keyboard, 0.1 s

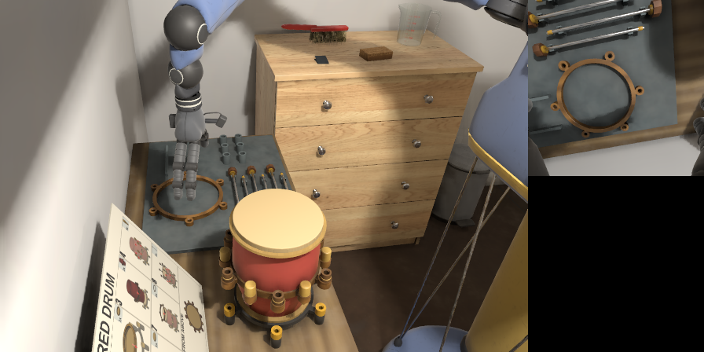R -157 637 911, 2 100 0, -9 0 -100, 152, tips 0 -116 159, 15 115 162, -15 115 162. Base. Camera 782, 2 58 81, 100 -3 0

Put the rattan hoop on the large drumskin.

> a9 f18 w13 e3
